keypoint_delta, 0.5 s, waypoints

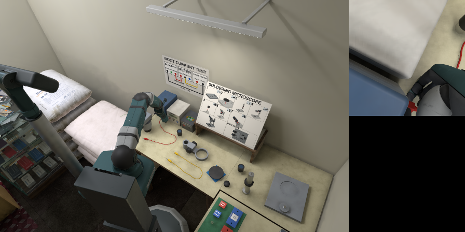R -222 1309 1240, -35 72 60, 51 68 -52, 0, tips 15 34 106, 19 54 107, 7 45 63. Base. Camera 2156, -7 72 69, 100 9 0

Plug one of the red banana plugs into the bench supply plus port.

R505499509497496503502502498t505517490i504483489m500500500 B500500500
